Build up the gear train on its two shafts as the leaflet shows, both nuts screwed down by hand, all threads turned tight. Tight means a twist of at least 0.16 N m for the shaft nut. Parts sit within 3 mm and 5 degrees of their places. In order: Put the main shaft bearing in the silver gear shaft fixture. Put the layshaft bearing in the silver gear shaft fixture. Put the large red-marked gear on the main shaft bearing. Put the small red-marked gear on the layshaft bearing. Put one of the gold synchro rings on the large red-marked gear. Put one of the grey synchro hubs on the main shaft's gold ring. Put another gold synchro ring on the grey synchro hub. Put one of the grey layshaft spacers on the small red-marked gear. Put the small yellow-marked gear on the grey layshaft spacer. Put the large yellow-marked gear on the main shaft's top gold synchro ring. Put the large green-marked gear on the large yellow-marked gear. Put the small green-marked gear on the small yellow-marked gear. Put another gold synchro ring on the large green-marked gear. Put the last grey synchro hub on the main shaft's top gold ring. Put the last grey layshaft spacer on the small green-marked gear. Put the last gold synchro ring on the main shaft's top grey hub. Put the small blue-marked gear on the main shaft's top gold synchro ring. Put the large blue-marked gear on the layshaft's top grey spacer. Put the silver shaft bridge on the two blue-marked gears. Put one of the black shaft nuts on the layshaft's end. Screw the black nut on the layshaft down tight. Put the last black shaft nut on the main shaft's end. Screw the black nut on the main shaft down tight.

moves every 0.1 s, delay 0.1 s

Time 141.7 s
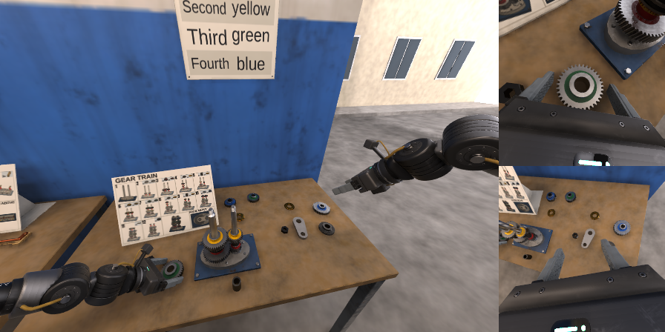C530 R575588362463576553582500558070e646546286 L427666338543572555578500438100e355578270 E489530

hold
hold
L500499501500501500460
L500499500500501500460
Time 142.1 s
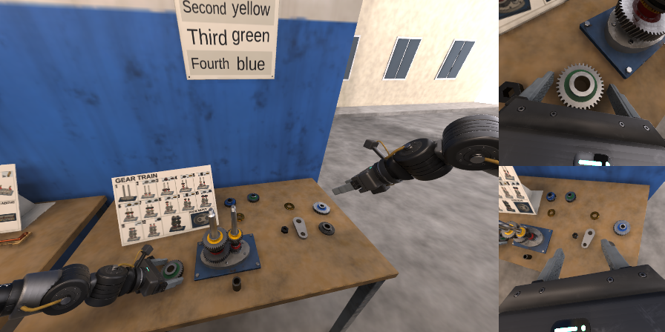C530 R575588362463576553582500558070e646546286 L427667337543572555578500438100e356578270 E489530

L500500500500500500461
hold
hold
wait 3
L500491500
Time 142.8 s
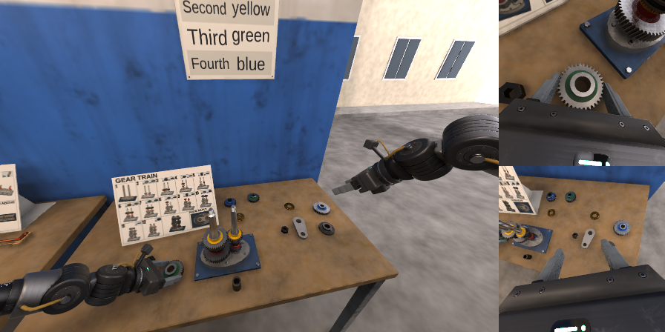C530 R575588362463576553582500558070e646546286 L427666338544572555578500437078e356578270 E489530

L501480500
L505464503
L509455504
L513448506e499465505
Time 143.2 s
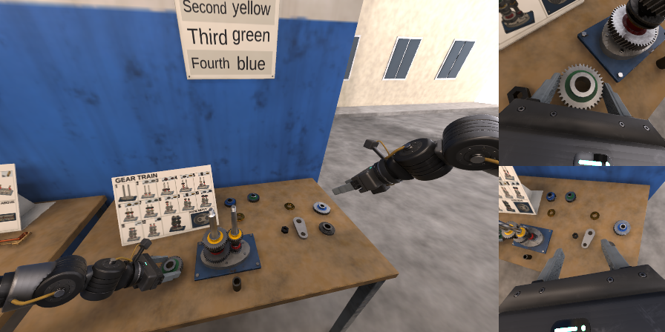C530 R575587362463576553582500558070e646546286 L428657338543572554578500437078e355574270 E489530

L515445507
L517445509
L517445510
L517445510
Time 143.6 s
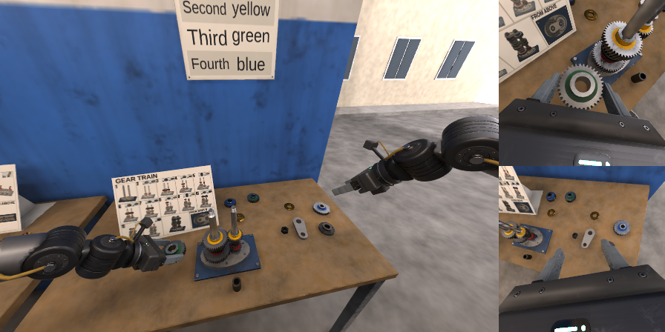C530 R575588362463576553582500558070e646546286 L434636341543572554578500437078e355560272 E489530

L518444510e513459510
L519445509
L520446509
L522449509
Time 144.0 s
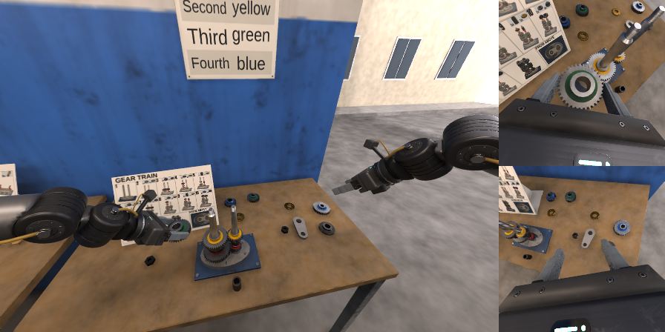C530 R575587362463576553582500558070e646546286 L441614344543572554578500437078e360544276 E489530

L526451509
L532458510e528466515
L537467511e533471519
L539483511e533483522
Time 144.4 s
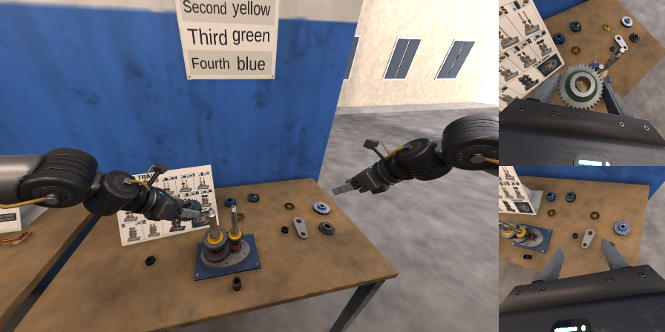C530 R575588362463576553582500558070e646546286 L453596349543572554578500437078e369530281 E489530

L535498509e530495522
L527507506e523502519
L518509504e516505514
L508505501e507504507
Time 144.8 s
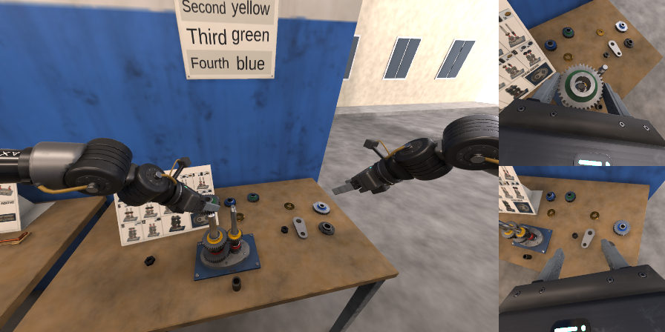C530 R575588362463576553582500558070e646546285 L466596352543572554578500437078e381525290 E489530

Le502501502
hold
hold
hold
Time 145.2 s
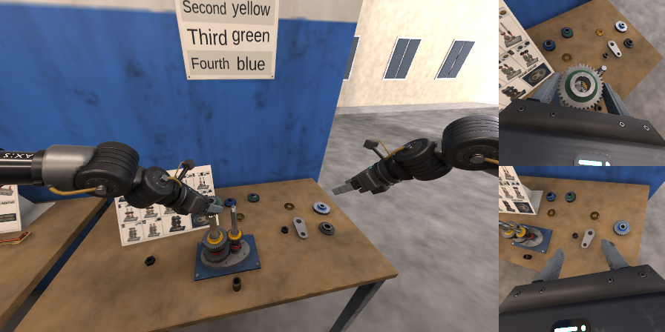C530 R575588362463576553582500558070e646546286 L468597353543572554578500437078e384527292 E489530

L500502500
L500505500
L500508499
L500508499
L500510499
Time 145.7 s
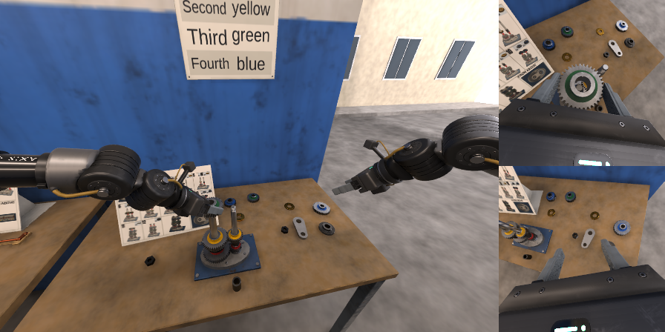C530 R575588362463576553582500558070e646546286 L468599353543572554578500438078e383528293 E489530

L500511499
L499512499
L499513499
L499519500
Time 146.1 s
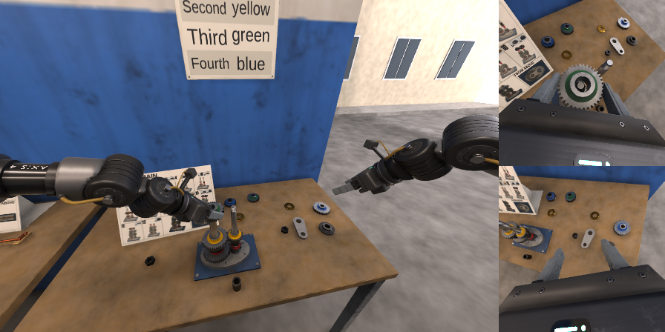C530 R575588362463576553582500558070e646546286 L468605353543572554578500437078e383532294 E489530

L500528499e501521507
L501536500e501526508
L501541500e501530508
L501538500
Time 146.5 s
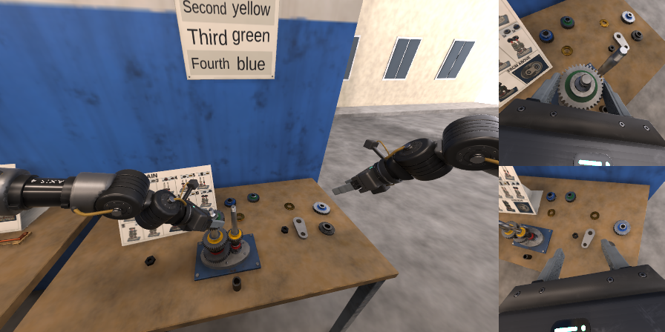C530 R575588362463576553582500558070e646546286 L468616353543572554578500438078e383541297 E489530

L501531500
L500521499
L500513499
L500505499
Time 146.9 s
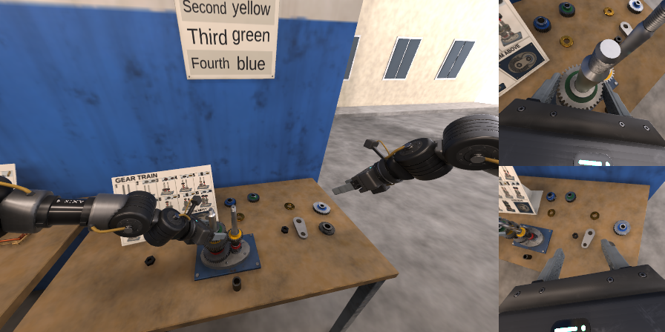C530 R575587362463576553582500558070e646545286 L468630353543572554578500437078e383552299 E489530

hold
hold
hold
L501501499500500500514
R499501501 L499500498500500500511
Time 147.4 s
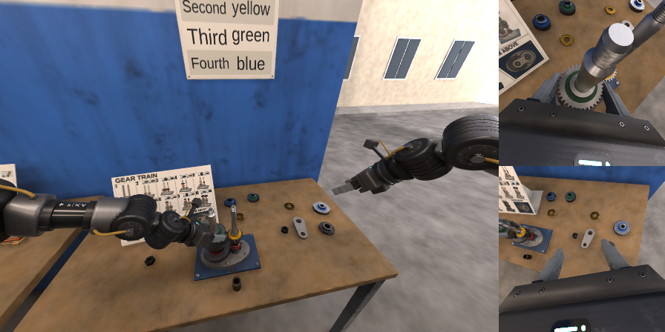C530 R575587362463576553582500558070e646546286 L468631353543572554578500438078e383553299 E489530

R492508508 L491494491
R483515517 L480488483
R474522523501499500500 L467482480500498500500e471483476
R468526527502498500482 L458478480499497500500e468479470
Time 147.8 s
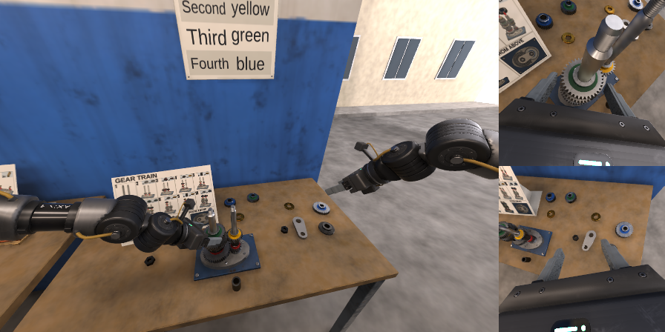C530 R570592367463576553582500558070e643545290 L462628349543572555578500438089e378551296 E489530

R466530528502498501500 L453476482499495501500e465479464
R468531528 L453477483499494501500e467482462
R468532529501498501500 L451477484499493501500e467483458
R468532529502498501500 L451477485499492501500e470485457
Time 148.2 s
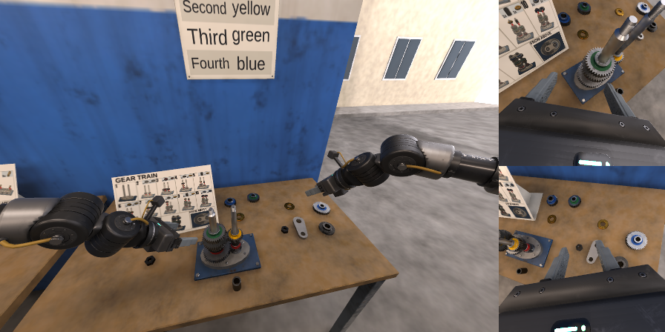C530 R557604379461575553580500560052e635544303 L443618341539572557583500444089e365543282 E489530

R468533528502498502500 L451478486498492501500e474486457
R468534528502498502500 L451479488498492501500e477489457
R469534528502498501500 L451479489498491501500e479490456
R468535528502498501500 L450478488498491501500
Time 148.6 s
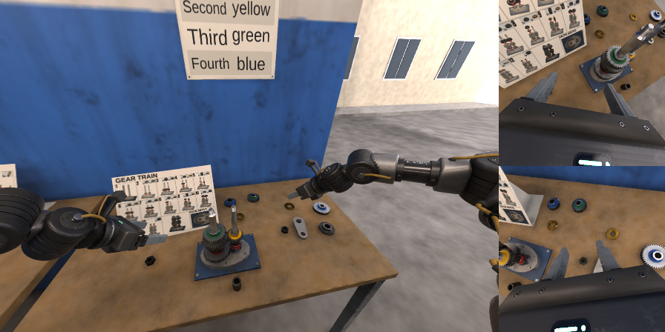C530 R543619391458574553578500563052e623549317 L423609336531574560589500454089e353538264 E489530

R467533528502498501500 L451477488498491501500
R467532527502499501500 L451477487499491501500
R466532527502499501500 L450477487499492501500
R467532527502499501500 L449478488498492501500e489504460
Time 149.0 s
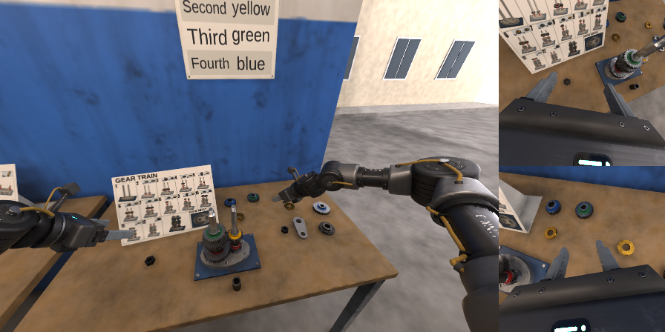C530 R530633402456572553577500564052e608558328 L403599330523575562594500465089e346537245 E489530

R468532527502499501500 L451478488498492500500e493504465
R469532528501499501500 L453478488499493500500e494506467
R470530526 L458481488499494501500
R472526523 L466486490499496501500
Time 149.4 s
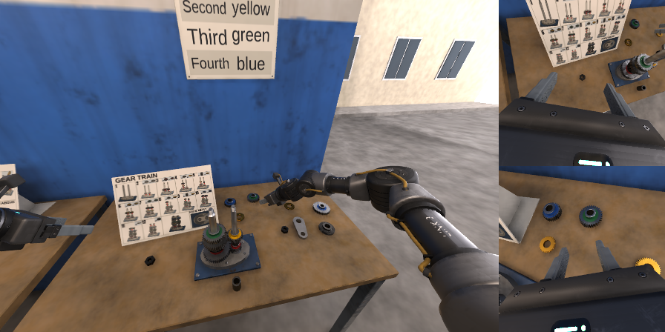C530 R516646414454571553575500566052e590569335 L383590325517576563597500475089e342540229 E489530

R477521518501500500500 L480492494
R483516514 L493497498499499500500
R492508508
L501499501
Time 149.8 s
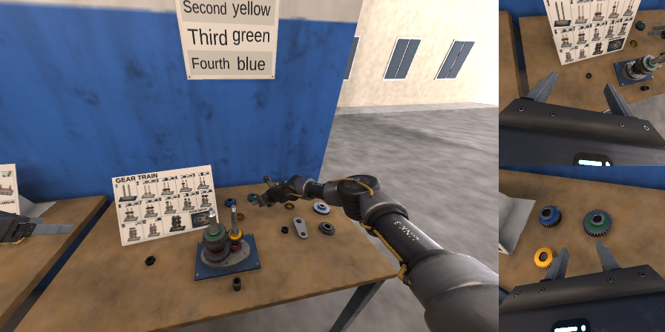C530 R508655420454571553575500566052e575577338 L376587323515576563597500478089e341542224 E489530

L500499500
hold
hold
R499500500 B504500500
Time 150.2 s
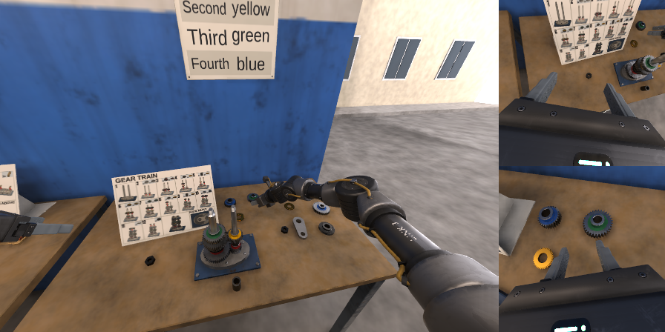C530 R507655421454571553575500566052e573578338 L376587323514577563597500478089e341542224 E489530

B517500500
B532500500
B542500500
B543500500
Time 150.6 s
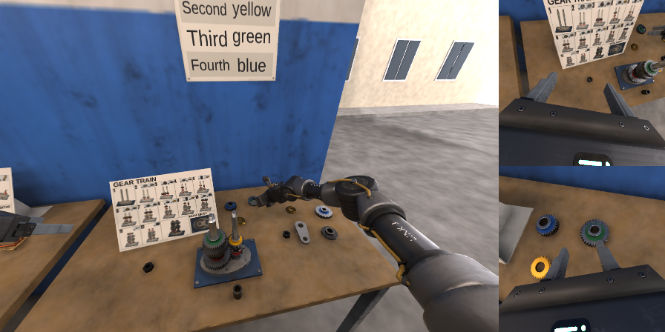C530 R507654421454570554575499566052e573578337 L376587323514576563598500478089e341542223 E489530

B534500500
B518500500
hold
hold
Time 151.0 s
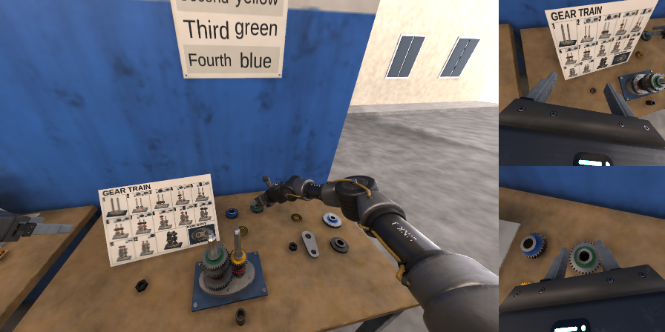C531 R507656419454571553575500566052e574578334 L376588322515577562597499478089e342542220 E489530

hold
hold
hold
hold
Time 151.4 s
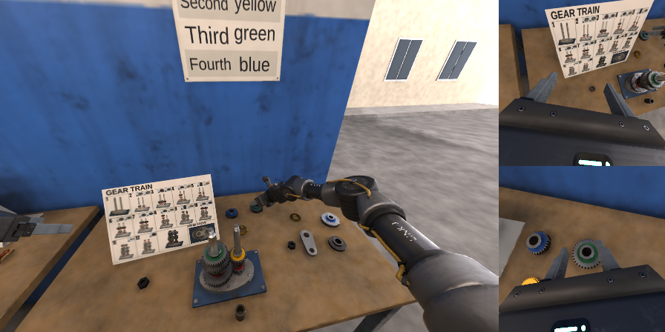C530 R507655421454571554575500566052e573578339 L376587323514576563598500478089e341542224 E489530

hold
hold
hold
hold
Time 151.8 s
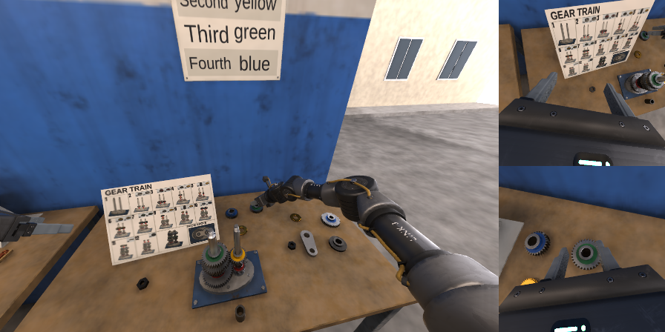C530 R507654421454571554575499566052e573578339 L376587323514576563597500478089e341542225 E489530

R499510504
R499516505
R499516503
R499512501
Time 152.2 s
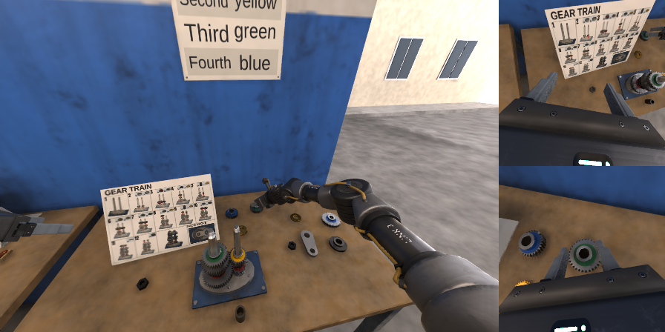C530 R507659422454571553575500566052e571580338 L376587323514577563597500478089e341542224 E489530

R500509500
R500507500
R500505500
R500504500
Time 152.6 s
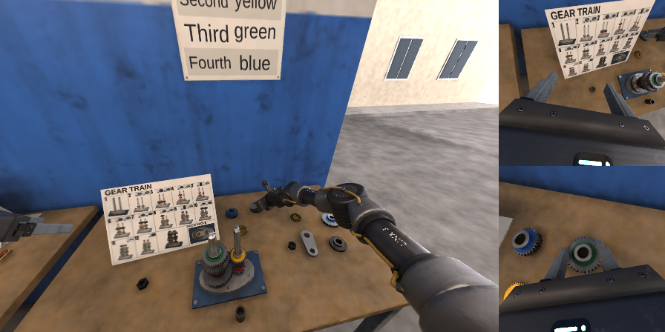C530 R507663422454571553575500566052e568584337 L376587323514577563597500478089e341542224 E489530

hold
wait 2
R500501500499500500461
hold
hold
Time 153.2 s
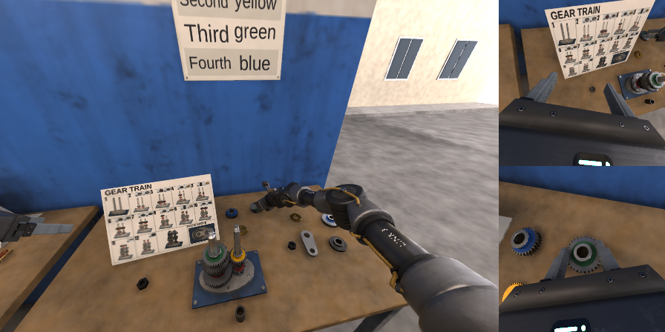C530 R507663422453571553575500566052e568585337 L376587323514577563597500478089e341542224 E489530

hold
hold
hold
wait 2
R500492496500499500500
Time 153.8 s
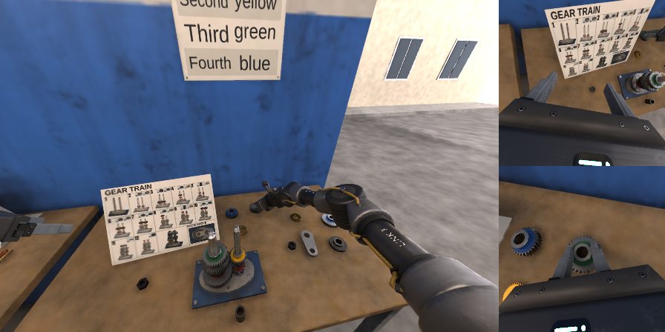C530 R507663422454571553575500566032e568584337 L376587323514577563597500478089e341542224 E489530

R499482491
R495469483501497501500
R492461472500495501500
R491457465500494500500
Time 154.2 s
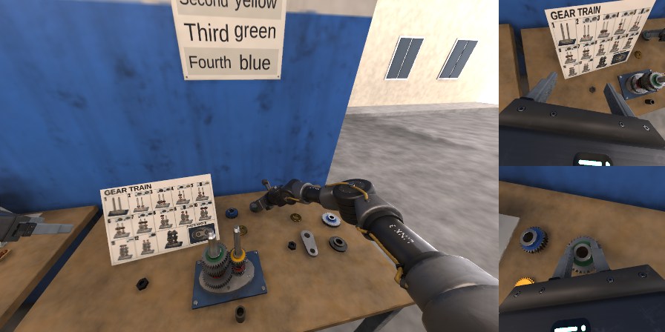C530 R506657418453571552574500567033e574579337 L376587323514577563597500478089e341542223 E489530

R490456463500493500500
R489457461500493500500
R490458460500492501500
R491458460500492501500e519469495
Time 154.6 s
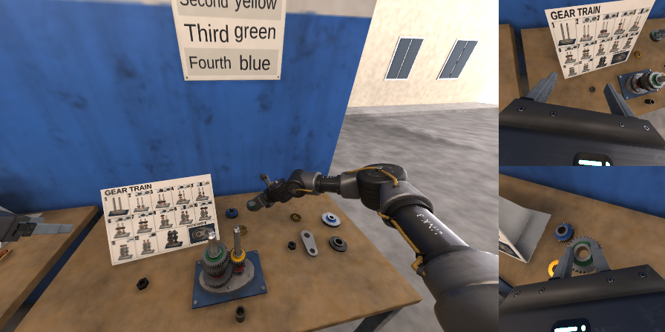C530 R502640403448571548568500574033e586566337 L376587323515577563597500478089e341542224 E489530

R491458461500492500500
R491457462500491500500
R491457462500491501500
R491455463500491501500
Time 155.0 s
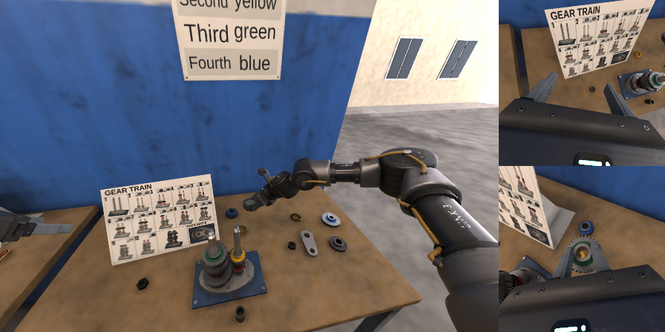C530 R498624387443571541559500581033e593554335 L376587323514577563597500478089e341542224 E489530

R492455464500491500500
R492454464500491500500
R491456462500492500500e506469491
R490458460500492501500e503470491
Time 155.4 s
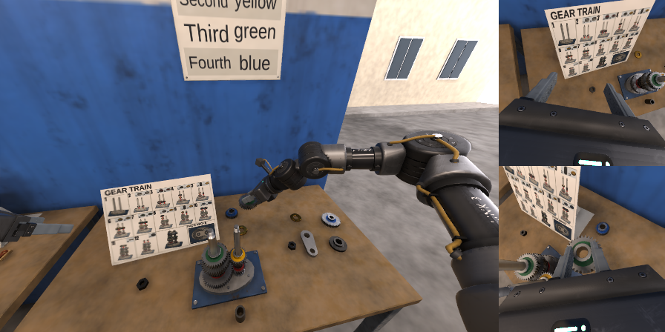C530 R495606371438571533548500588033e597543331 L376587323514577563597500478089e341542224 E489530

R489461458500492501500
R489470455500493500500
R488481453500494500500
R488493455500495501500
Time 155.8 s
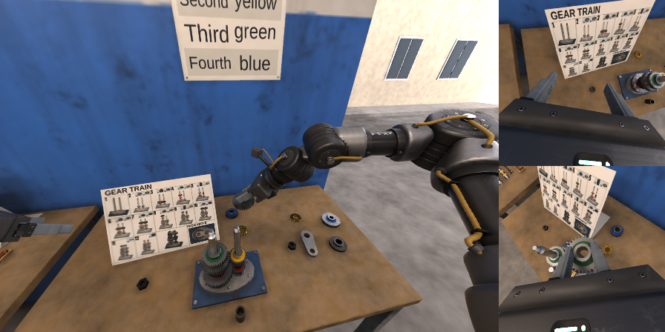C530 R491591354435571527538500592033e597532328 L376587323514577563597500478089e341542224 E489530

R491504462500495500500
R494510472e491499503
R495512481e492502504
R497507490e495501502
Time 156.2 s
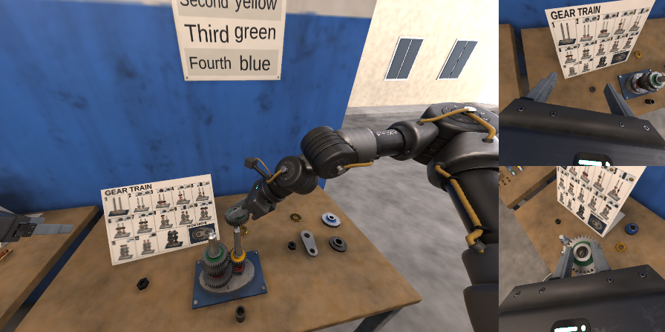C530 R487592338434571523533500595033e594530329 L376587323514577563597500478089e341542224 E489530

R499502496e499501501
Re501499500
hold
hold
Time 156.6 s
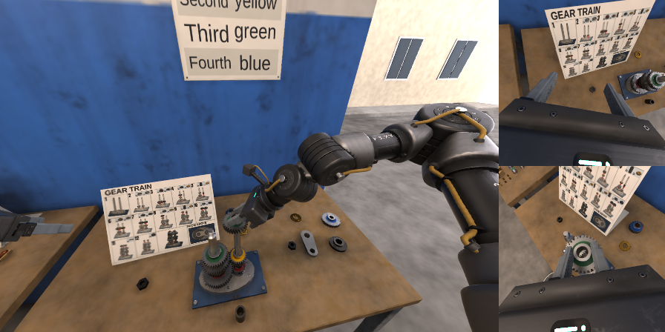C530 R487594335434571523532500595033e592530330 L376587323514577563597500478089e341542224 E489530

R502500500
R503501500
R503503499
R502504499
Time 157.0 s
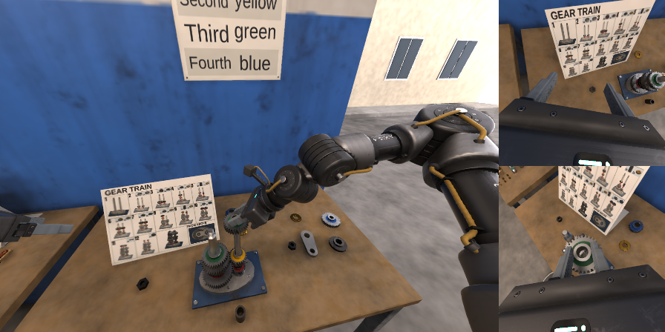C530 R487595335434571523532500595033e593531329 L376587323514577563597500478089e341542224 E489530

R501506499
R500508499
R500510499
R500511499
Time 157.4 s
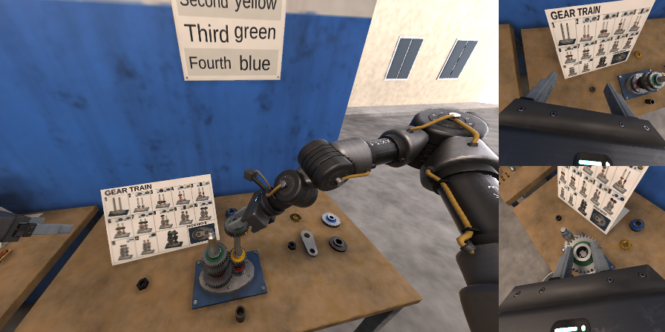C530 R487598335434571523532500595033e593533330 L376587323514577563597500478089e341542224 E489530

R500512499
R500514499
R500520500e500515504
R500529500e499524506
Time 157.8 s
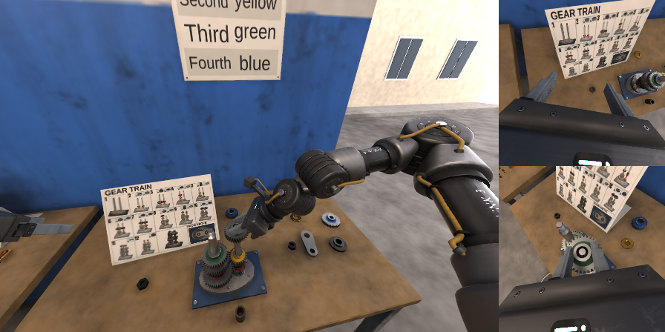C530 R487604335433571523533500595033e592538332 L376587323514577563597500478089e341542224 E489530

R500537499e499532507
R500540498e500537506
R500537499e500533504
R500530499e501528502
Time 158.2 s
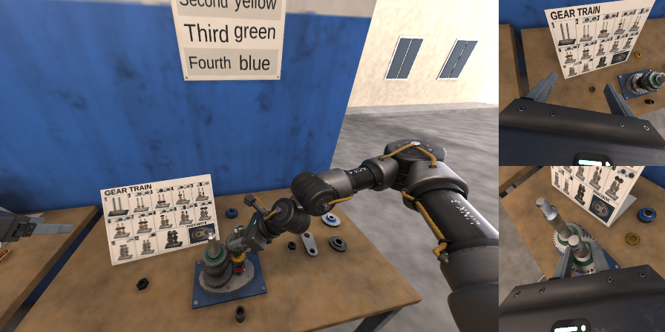C530 R487620335434571523533500595033e591550334 L376587323514577563597500478089e341542224 E489530

R500521499e501519501
R500514499e501513500
R500506499e501507500
R500502499e501503500 Le500502500
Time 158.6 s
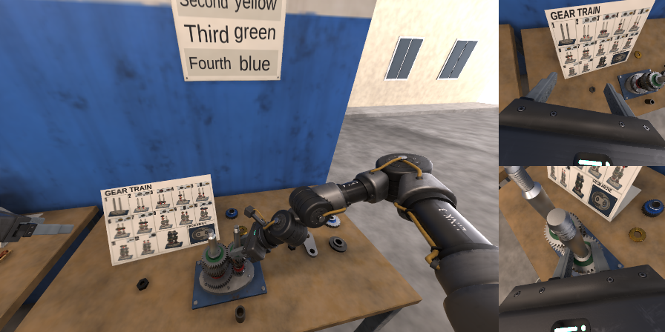C530 R487628335433571523533500595033e592559335 L376587323514577563597500478089e341542224 E489530

Re500501500 Le500500500
hold
hold
R500499500500500500500
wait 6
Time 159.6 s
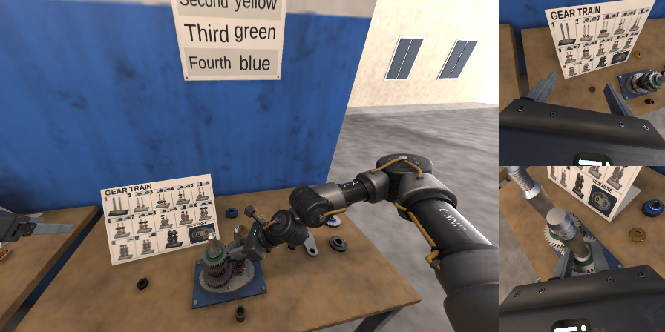C530 R487628335433571523533500595033e592560335 L376587323514577563597500478089e341542224 E489530

hold
R500500500500500500514
R500500500500500500511
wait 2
R504500500
